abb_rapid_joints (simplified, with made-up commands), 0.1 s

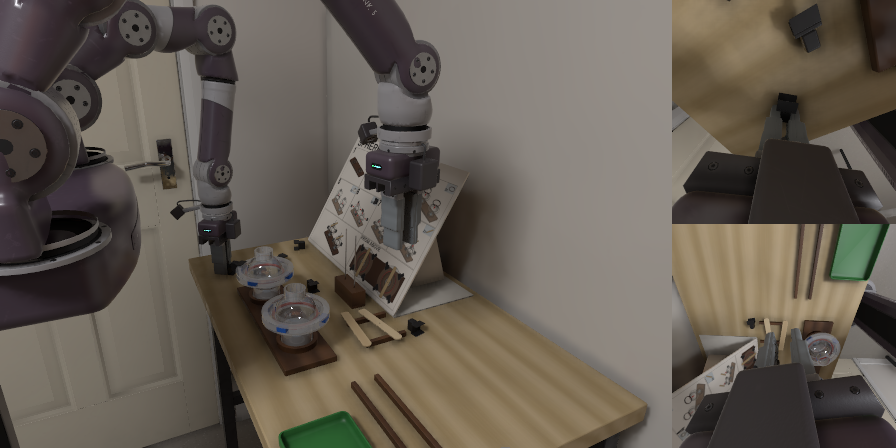R joints -2 27 20 90 0 42 76, 485 -174 232, 1 0 -100, -96 -27 -1, 20. L joints 23 49 29 113 2 -11 -62, 308 294 13, 0 1 -100, -61 -79 -1, 11. Torso joints 834. Base. Camera 161 -704 483, 37 86 -35, 92 -40 -1
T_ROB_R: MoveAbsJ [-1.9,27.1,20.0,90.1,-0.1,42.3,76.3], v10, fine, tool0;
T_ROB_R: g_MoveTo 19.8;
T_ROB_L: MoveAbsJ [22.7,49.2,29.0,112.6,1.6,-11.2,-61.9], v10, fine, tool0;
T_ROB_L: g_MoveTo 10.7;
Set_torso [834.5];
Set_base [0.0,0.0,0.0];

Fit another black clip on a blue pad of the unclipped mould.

T_ROB_R: MoveAbsJ [-1.9,27.0,20.1,90.1,-0.1,42.3,76.3], v10, fine, tool0;
T_ROB_L: MoveAbsJ [22.7,46.2,28.6,114.9,1.8,-10.0,-62.0], v150, fine, tool0;
T_ROB_L: g_MoveTo 0.0;
Set_base [0.0,0.1,0.0];
